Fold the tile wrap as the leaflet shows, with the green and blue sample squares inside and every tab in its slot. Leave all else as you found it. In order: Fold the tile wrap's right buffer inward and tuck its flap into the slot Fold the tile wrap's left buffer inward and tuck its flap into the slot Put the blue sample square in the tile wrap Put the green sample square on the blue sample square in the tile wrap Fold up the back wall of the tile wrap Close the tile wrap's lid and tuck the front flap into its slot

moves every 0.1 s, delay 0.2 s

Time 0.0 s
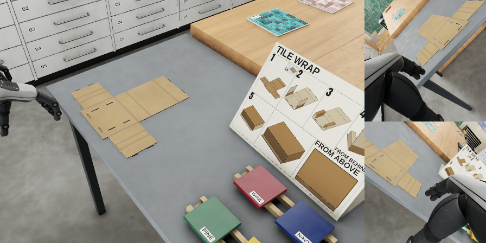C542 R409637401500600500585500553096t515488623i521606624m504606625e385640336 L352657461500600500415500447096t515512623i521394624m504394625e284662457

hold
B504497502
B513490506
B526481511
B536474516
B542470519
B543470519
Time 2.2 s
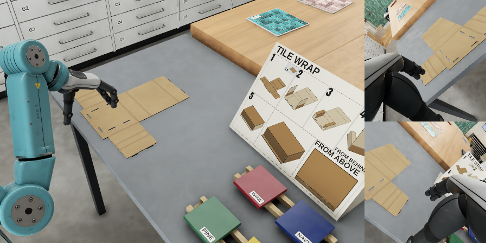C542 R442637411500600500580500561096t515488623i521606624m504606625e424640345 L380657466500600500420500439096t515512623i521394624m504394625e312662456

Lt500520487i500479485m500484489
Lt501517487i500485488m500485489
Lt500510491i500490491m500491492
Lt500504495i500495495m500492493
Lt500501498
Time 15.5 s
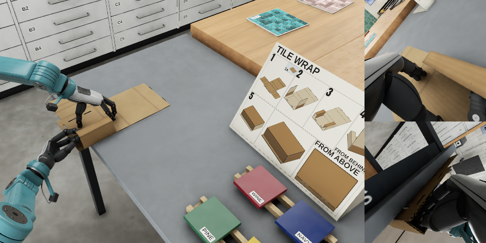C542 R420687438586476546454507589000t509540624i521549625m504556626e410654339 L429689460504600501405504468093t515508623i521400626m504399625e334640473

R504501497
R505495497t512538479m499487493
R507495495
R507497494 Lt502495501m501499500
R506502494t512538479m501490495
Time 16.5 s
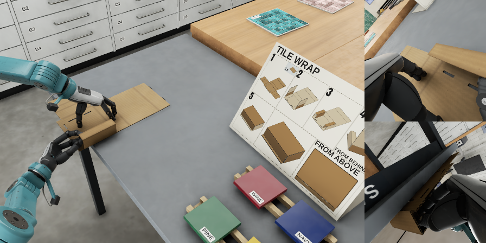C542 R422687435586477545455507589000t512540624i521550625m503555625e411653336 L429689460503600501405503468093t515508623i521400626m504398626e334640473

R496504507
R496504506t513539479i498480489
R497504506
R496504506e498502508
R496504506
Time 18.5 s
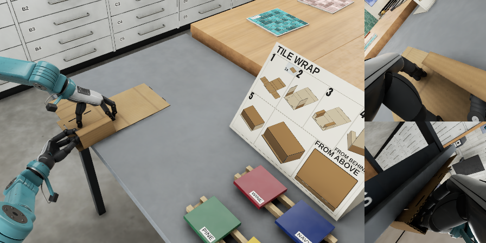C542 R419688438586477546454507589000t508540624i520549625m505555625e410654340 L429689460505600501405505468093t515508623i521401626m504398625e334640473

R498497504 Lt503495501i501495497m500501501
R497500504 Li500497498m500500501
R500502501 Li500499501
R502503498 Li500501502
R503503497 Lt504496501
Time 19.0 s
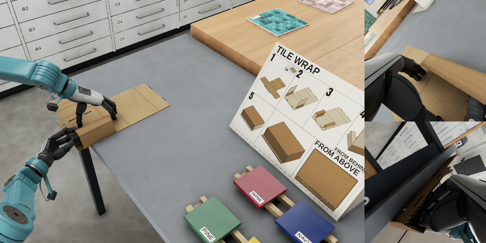C542 R419687439586478545455507589000t510540624i521549625m505555625e410654339 L429689460503600501405503468095t515508623i521397624m504399625e334640473

R504502496 Lm500499500
R504502496
R504502496
R504502496 Lt503496501
R504502496
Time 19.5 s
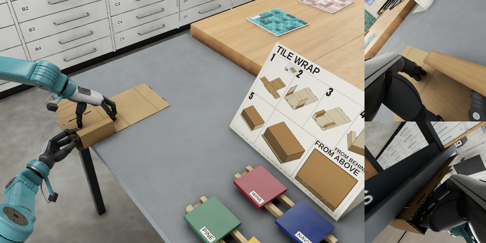C542 R420687438586478546455507589000t510540624i521549625m505555625e410654338 L429689460504600501405504468094t516508623i521398625m504399625e334640473

R504501496t509537480i498478488 Lm500499500
R505501495
R505501495
R503503499
R499505504
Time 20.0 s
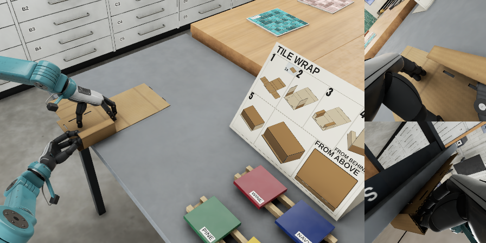C542 R422687436586478546455507589000t510540624i521549625m505555625e411653336 L429689460504600501405504468095t516508623i521398625m504399625e334640473

R497507506e496503510
R496511507
R497511506
R498510504
L499510501500499501500
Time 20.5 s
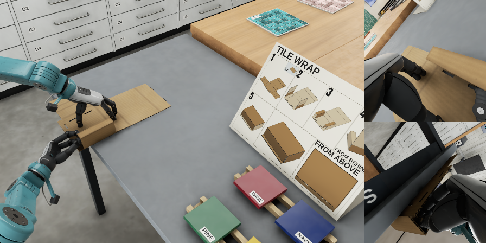C542 R421688437586477546455507589000t508539624i520546624m505555625e411653338 L429689460505600501405505468094t515507624i521398625m504397625e334640473

Lm500502501
Li500501500
R500503502
R501494502 Li499501500m499502501
R502490500 Lm499502501
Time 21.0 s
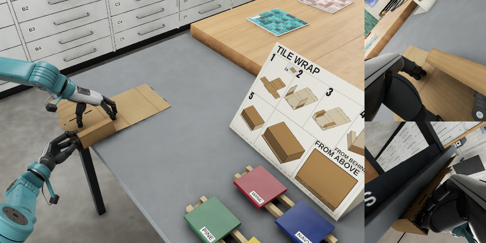C542 R420688437586478546454507589000t507539624i520545623m505556625e410653339 L429689460505600502405505468094t515507624i521399625m505397625e334640473

R504492496 Lm499502500
R505498494
R505503495
R503506498 Li501499500
R501507500i498479488 L498508500
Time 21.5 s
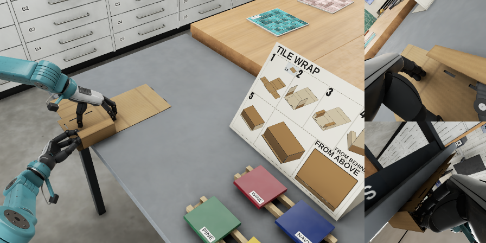C542 R422686436586478546455507589000t509540624i521547624m505555625e412653336 L429689460503600501405503468094t515508623i521399625m504399625e334640473

R499506502
R498504504
R497503505
R497503505
R497503505
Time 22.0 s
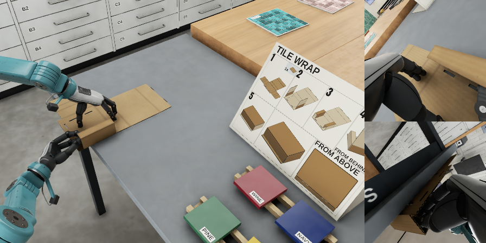C542 R421687436586478546455507589000t508540624i520547624m505555625e411653337 L429689460503600501405504468094t515508624i521398625m504399625e334640473

R497502505 Lm500500501
R497502505
R497502505
R497502506
R496502506
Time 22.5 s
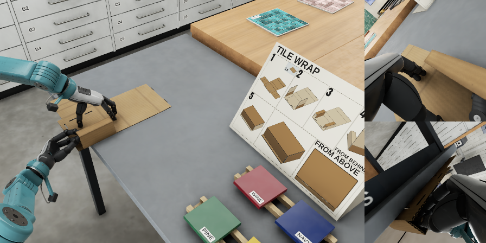C542 R420687438586478546455507589000t508539624i520547624m505555625e410654339 L429689460504600501405504468094t515508624i521398625m504399626e334640473

R499502503e498500506
R502503499e501499503
R504506496
R505509495
R505511495 Lm500500499
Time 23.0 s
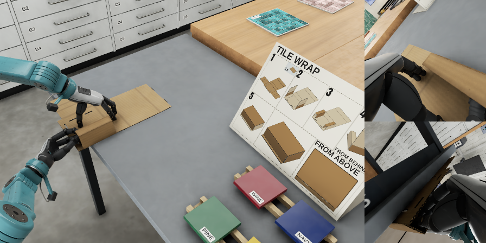C542 R419688439586478546455507589000t508540624i520547624m505555625e410654340 L429689460504600501405504468094t515508624i521398625m504399626e334640473

hold
hold
hold
R504503497501503501500 Lm500501501
R504497496503503504500 Li499501500
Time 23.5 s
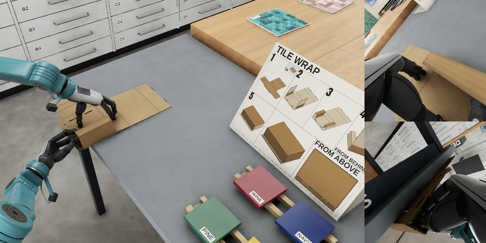C542 R419688439586477546454506589000t507540624i520547624m505555625e409654340 L429689460504600501405505468094t516507624i521398625m504398624e334640473

R504494497508502507500
R502493499511501508500 Lm500500501
R500495500511501507500
R500497500510501506500
R500499500507501504500
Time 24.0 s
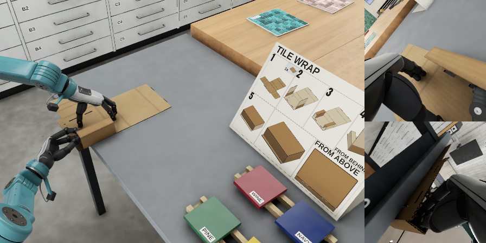C542 R420686437589482542456491590000t507540624i520547624m505555625e409655339 L429689460503600501405503468093t515508623i521399625m504399625e334640473

hold
Lm500499500
R500501501500502499500
hold
hold
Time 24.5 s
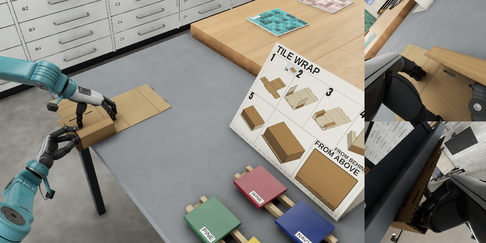C542 R420685437590483540457482589000t507540624i520547624m505555625e407656340 L429689460503600501405504468093t515508623i521399625m504399626e334640473

hold
R500500501505501504500
R499499502511501508500 Lm500499500
R499500502513501509500e493503510
R499500503513501509500
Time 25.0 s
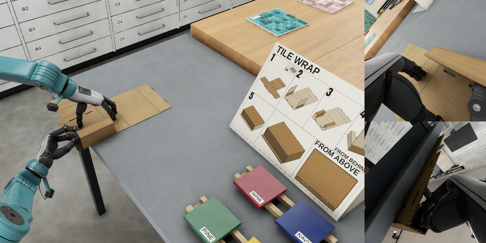C542 R420685438591484538459476588000t507540624i520547624m505555625e406656341 L429689460503600501405503468093t515508623i521399625m504399626e334640473

R499500502510501507500
R500501501507501505500 Lm499499500
hold
R500501501501501501500
hold
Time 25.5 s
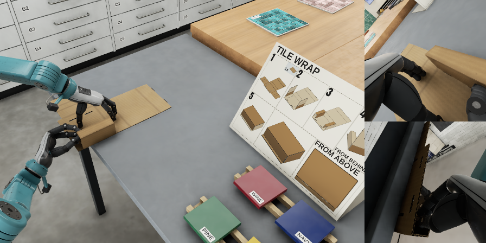C542 R420686438593489536463455581000t507540624i520547624m505555625e403658345 L429689460503600501405503468094t515508623i521399625m504398625e334640473

hold
Ri498481489
R501501500
R501503500
R500505500
R500505500
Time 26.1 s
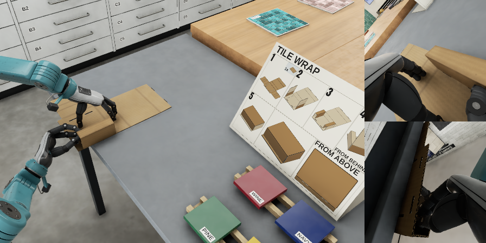C542 R419686439593490536463455581000t507540624i521547624m505555625e403658345 L429689460503600501405503468094t515508623i521399625m504398625e334640473

R500505500
R500506500
R501507500
hold
Lm500501499
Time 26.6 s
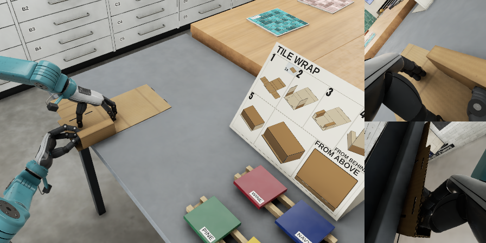C542 R419687439593489536463454581000t507540624i521547624m505555625e402658346 L429689460503600501405503468094t515507624i521399625m504398625e334640473

hold
hold
R500503500 Lm501501500
R500501501
R500501502 Lm501501501
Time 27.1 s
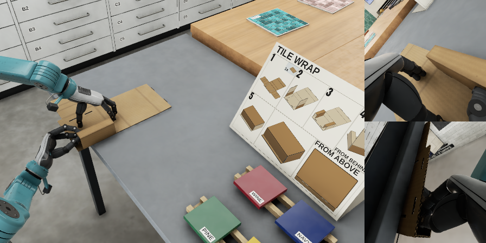C542 R419687439593488536463454581000t507540624i521547624m505555625e402658346 L429689460503600501405503468094t516507624i521399625m504398624e334640473

R499501502 Lm500500501
hold
R499502502
R500503501 Lm499500500
R500504501
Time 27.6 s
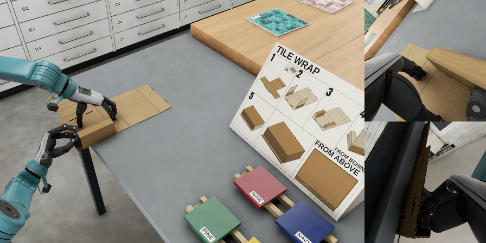C542 R419687439593489536463455581000t507540624i521547624m505555625e402658346 L429689460503600501405503468093t515508624i521399625m505399625e334640473

R501506500
R501508500
hold
hold
Rt514538480
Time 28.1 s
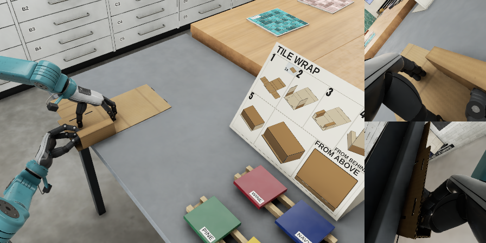C542 R419687439593488536463454581000t506540624i521547624m505556625e401659346 L429689460503600501405503468093t515507624i521399625m504398625e334640473

hold
R501506500
R501501499
R502496499
R503496498
R503497497
R503499498
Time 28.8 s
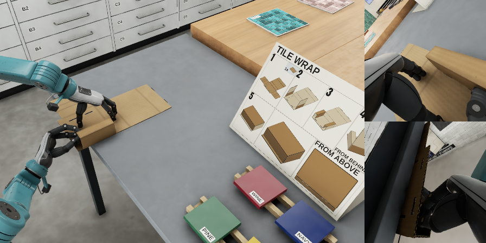C542 R419686439593490536463455581000t507540624i521547624m505555625e402658345 L429690460503600501405503468094t516508623i521399625m504399625e334640473

hold
hold
R501502501
R500503501 Lm501500501
R500504501
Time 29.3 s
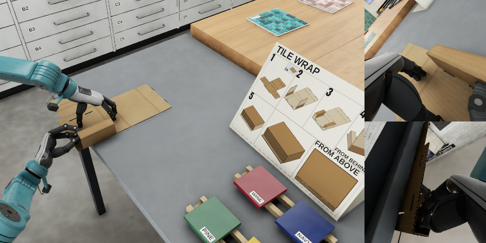C542 R420686438593490536463455581000t507540624i521547624m505555625e403658344 L429690460503600501405503468094t516508623i521399625m504399625e334640473

R500505501
R500505500
R501505500
R501506499
R501507499
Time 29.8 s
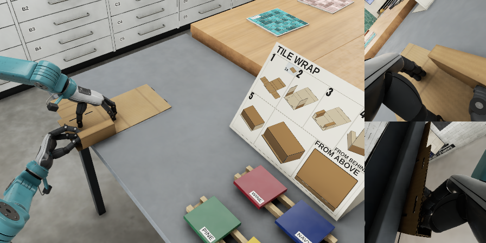C542 R420687438593489536463455581000t507540624i521547624m505556625e402659345 L429689460503600501405503467094t516508623i521399625m504399626e334640473

Lm500500499
hold
hold
hold
R501504500t508520493i499490495m499492497 Lm499500500
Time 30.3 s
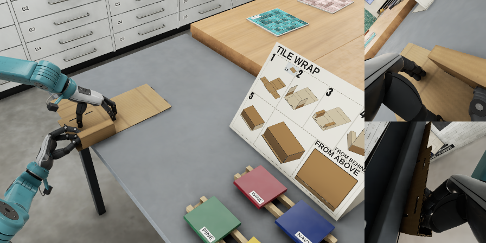C542 R420688438593489536463455581000t506540623i521547624m505557625e401659345 L429689460503600501405503468094t516507624i521399625m504398625e334640473

R499503500t500499500i500499500m500499500
R493501494500500501500i499501500m500501500e501500497
R485500487500500501500t501499500i498503500m501502500 L499507500
R482499483t501499499i499502499m500503499 L498499500
R483498483t501496500i500505500m500504500 L497489500e496497506
R489499490t505492500i500511501m500507500 L499481501m501500500e498494508
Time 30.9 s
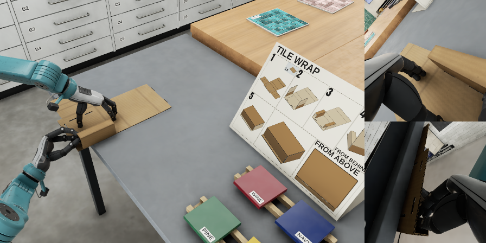C542 R417688436593490537463455581000t506539624i522548624m505558626e402659343 L429690460503600501405503468094t516508623i521399625m504398625e334640473

Rt506494501i500511501m499504500 L500479501t498502500
Rt506496501i499508501m499501500 L500487500t497503500
Rt504499501m499498500 L500495500
R500500500
hold
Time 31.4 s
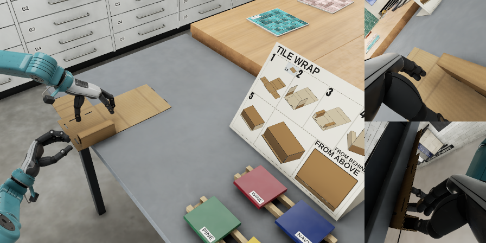C542 R412687431593490536463455581015t512532624i521560625m505564625e401660340 L428682460504600501406504467093t516507624i521399625m504398625e334638476

hold
Rt501500500
hold
R499500500
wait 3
Le501494505
Le504483512
Le506475516
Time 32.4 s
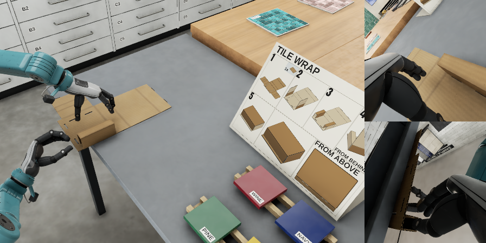C542 R411687431593490536463455581015t515531625i521561625m504562625e400660340 L428682460504600501406504467094t515508624i521399625m504398625e334638476

L500500500e507472515
Le508471513
Le509470511
Le509469508
Le510469506
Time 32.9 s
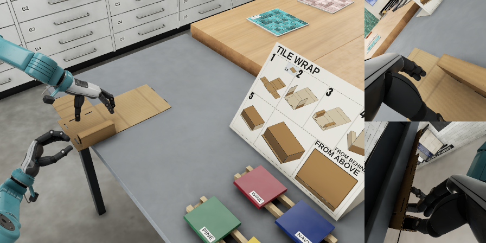C542 R411687431593490536463455581015t515531625i521561625m504562625e400660340 L429682460504600502406505467094t515508624i521399625m504398625e337626482

Le511469503
Le512469500
R501499499500499501500t500498500i500503501m500502500 L499499501498500500500t500497500i501502500m500503500e509470500
R506493490502492510500t500492500i500509501m500508500 L487498512488496496500t500492500i501508500m500509500e485484517
R513486480504483520500t500487500i500513500m500513500 L474496523475492492500t500488500i500511500m500513500e456500535
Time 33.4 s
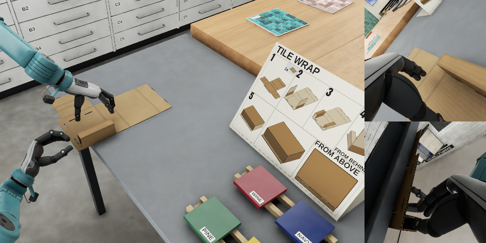C542 R412687431593490536463455581015t515531625i521561625m504562625e400660340 L428682460504600502406505467094t515508624i521399625m504398625e343609485

R517481478504478525500t500484500i500516500m500516500 L466495525468490489500t500489500i500511500m500513501e439511538
R518479481502477526500t500483500i500517500m500517500 L464494520467490488500t500489500i500511500m500512501
R519477486499477525500t500482500i500518500m500517500 L464495514467489488500t500488500i500511500m500512500
R519475492496477523500t500482500i500517500m500517500 L465496510467487488500t500489500i500511500m500512500
R518474500493478521500t500484499i500513500m500516500 L466497507467486488500t500490500i500512500m500513500
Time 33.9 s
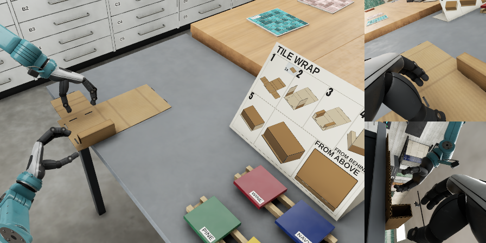C542 R418680423574521564460436566057t515511625i521583626m504583625e416647323 L415679468523588458412500452060t516491625i521416626m504417626e322609499

R517474507490478519500i500509500m500510500 L465497503468485488500t500491500i500511500m500505500
R515475514487480516500e522457499 L466497499469485488500t500492500i500506500m500505500
R514476521484483514500t500498500e521461510 L468498497470484489500t500497499i500504499m500503499
R512479527482487512500 L472500496471484490500t499500500i500501500m500502500
R510482530482490509500 L474502496472484491500t500497499i500503499m500501499
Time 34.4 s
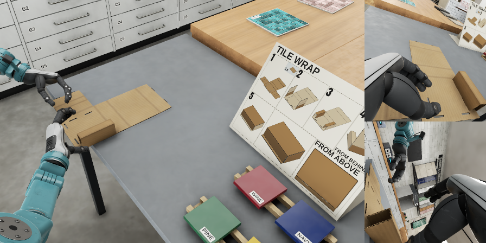C542 R425668426533553578460433562093t515493624i521601626m504601626e431622313 L398675469553544428426483435031t515477625i521431626m505430626e290624500

R508485532482494507500 L476503496473484492500t501485497i500510498m500505499
R505489533482498506500e504500530 L478505495474484493500t500499500i500501500m499500500
R503493533482501506500e499514530 L480506495475483494500t500493498i500504499m500503499
R504500531483506506500 L481507495473481494500t499506501i500494501m500498500
R503504531484511505500 L482509496470479495500m500499501
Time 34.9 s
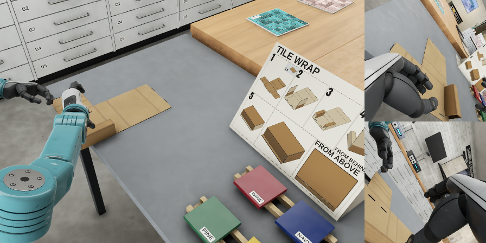C542 R429661442513580559460450577094t515492624i521601626m504601626e438611327 L386674467577500436442458430020t516470623i521437625m504433625e267643483

R501509530484516505500 L485511498469479496500m500498501
R500513528485521506500 L487512500469479497500t500502501
R500518525487526507500 L491515502469478498500e501520431
R500522521489529507500 L494518505469478499500e511517432
R500525516490530508500 L499520510470479500500e522514435
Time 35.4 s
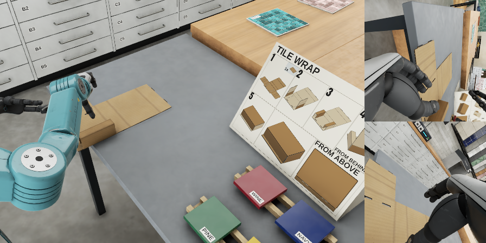C542 R430665457514595529489472595094t515492624i521601626m504601626e435620347 L378678468593470478463425445027t515474624i521432625m504432625e257657450

R500526512492532509500 L503522513470480501500e534511440
R500528508493533510500 L506525517471480502500e543509448
R499529505494532511500 L507523517475483502500e543506462
R499520502496521507500 L505514510485490501500e528503480
R499508500499508502500 L502505503494496501500e511500493
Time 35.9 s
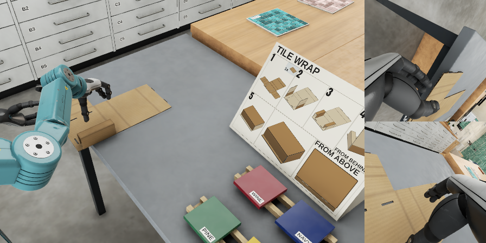C542 R430679463506600507547491588094t515492624i521601626m504601626e424630365 L378690477592474531479404482027t515474624i521432625m504432625e269664418

Le503500498
hold
R500502500500500500500 L499500500500502500500
R500510501501500499500 L493503503499511502500
R499520502 L485506505498522505500e457495568
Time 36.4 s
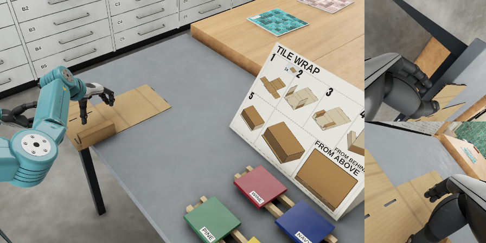C542 R429682463503600504558495581094t515492624i521601626m504601626e421632368 L379693479590478538481402490027t515474624i521432625m504432625e276665413

R499522502501500499500 L480507506497528506500e451484588
R500516502501500499500 L478507506497528505500e457471594
R502509500 L477505505497523503500e468466579
L476505504497517501500
R499507496t501503501 L478501502497509497500
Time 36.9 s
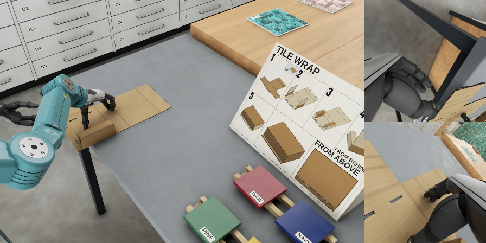C542 R429689465504600506558493581096t514490624i521601626m504601626e418635369 L371696479599486501486401500027t515474624i521432625m504432625e258659446

R496507495t501504501 L480497499498501494500
R494507493501499499500 L484493495499489489500
R494508493 L489490492499477486500
R495510495500499500500t503500500 L497490492499470487500
R497512497499499501500t504497500 L508490493500469490500e513514442
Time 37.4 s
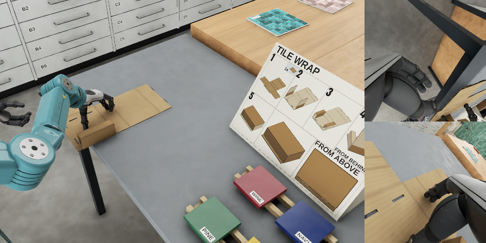C542 R428689464503600505558494581091t513495625i521601626m504601626e418635368 L360695479597475501475403504027t515474624i521432625m504432625e249652452

R498513497499500500500t504495500 L520491495500475495500e512508494
Rt505494499 L526496497500483501500
Rt506492499 L526503500500488506500
Rt506492498 L530507501500495510500
Rt506494499 L533508501499502514500
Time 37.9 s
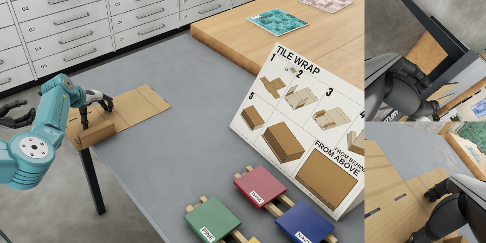C542 R427689463502600503557496582090t512497625i521601626m504601626e418635369 L368690477585466541467406490027t515474624i521432625m504432625e254658438

Rt504498500i500501500 L522507502499504511500
Rt501506502i500498501m500498500
Rt501512502i500495501m500497500
Rt501514503i500494501m500496500
Rt501510502i500497501m500498500 L502500502t500497500i500502500m500503500
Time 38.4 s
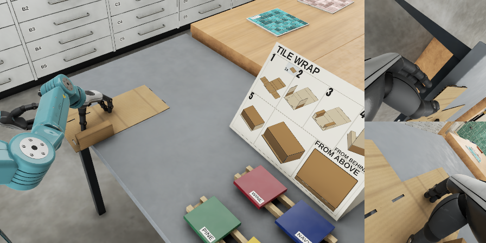C542 R427689463502600503557496582093t514492624i521600626m504600625e418635369 L378694478589479541481402491027t515474624i521432625m504432625e264659455

R501511499499500500500t502506501i500501500m500501500 L507500507t500495500i500504500m500505500
R501512499498500501500t502504501 L511500512500501500500t500495500i500504500m500505500
Rt502502501i500502499m500502501 L514501515t500495500i500504500m500505500
Rt502502501i500504499 L515501514500501500500t500496500i500504500m500505500
Rt502501501 L510500509t500496500i500505500m500505500
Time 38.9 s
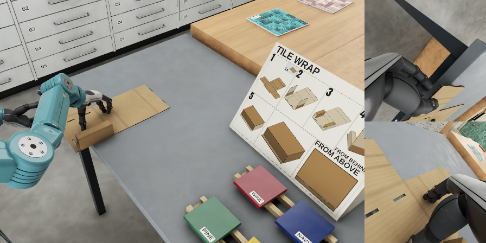C542 R427689463501600502557498582088t513494625i521596627m504598624e418635370 L381693481589479540481402491018t515469624i521436625m504437625e266659457

L504500504t500496500i500505500m500505500
Rt502501500i500503499 Lt500496500i500505500m500505500
L501500501502500503500t500495500i500505500m500505500
Rt502501500m500504500 L501492501515500512500t500495500i500505500m500505500
L502483500529501522500t500495500i500505500m500501500
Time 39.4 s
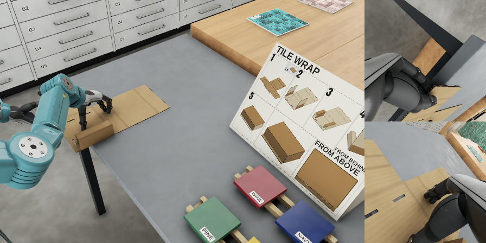C542 R427689463502600503557497582090t513493624i521599626m504597625e418635369 L384693483589479540481402490004t515463624i521443625m504444626e270660460

L503479498536500527500t500494497i500504498m500503498
Rt502501501 L504479496537500527500t502480491i499512494m500508495
L507480493537500527500t504469483i498521489m501512493
L508481491537500528500t504467482i498523488m501513493
L509482489538500528500i498523488e529507495
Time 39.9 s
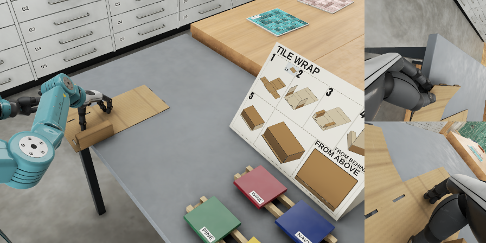C542 R427690463501600502557497582090t513492624i521598627m504597624e418635370 L385685482595497532518422440000t516459624i521446625m504447625e277659465

L510484488538500528500m500512494e530505496
L511486487538500527500e529504495
L511488486537500527500e527502495
L511491486537500527500e525501496
L512494485537501528500e523500497
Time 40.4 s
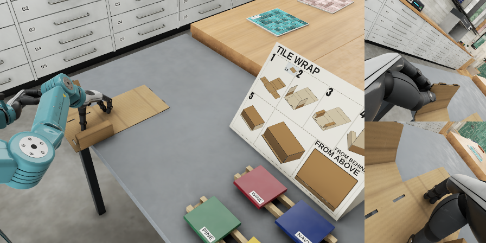C542 R427690463501600502557497582090t513492624i521598627m504597624e418635369 L390678476590521539541495409000t517459624i521446625m506448625e292662462

L512497485537501528500e521499498
L512499485537501527500e519498499
L511501486537501527500e516497500
L511502487537500528500e513496501
L510505487537500528500e511496503
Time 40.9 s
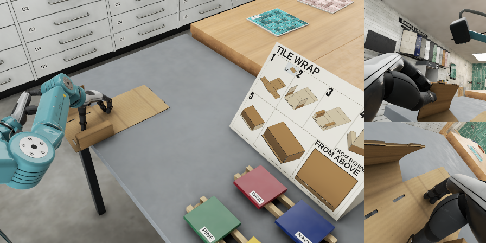C542 R427690463501600502557497582090t513492624i521598627m504597624e418635369 L395675469576529558524570433000t517459624i521446625m507449625e304662460

L510507488536500528500t501467482m498508495e509496505
L509509489536501528500e506495507
L508510490537501528500e503495509
L507512492537500529500i499524488m501505498e501494511
L506512494537500529500e499494514
